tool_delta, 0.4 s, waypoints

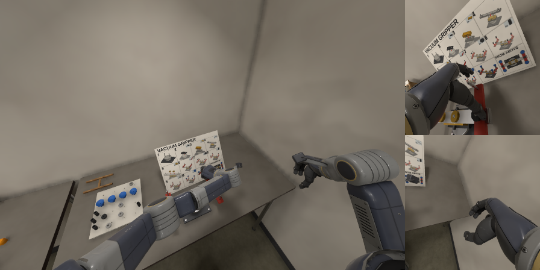R 362 437 297, 0 100 0, 33 0 94, 44, tips 15 18 124, 24 76 125, 6 76 125, -10 40 66, -22 39 59. L 39 672 462, -11 98 14, 63 17 -75, 96, tips 14 16 120, 24 -100 126, 7 -99 126, -10 -40 66, -22 -39 60. Base. Camera 805, 0 61 79, 100 0 0

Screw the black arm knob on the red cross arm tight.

R500500500500500500501t500500500i500500500m500501500r500500500l500500500 L489518498499499502496t486492499i500500500m500500500r500500500l500499500 B500500500
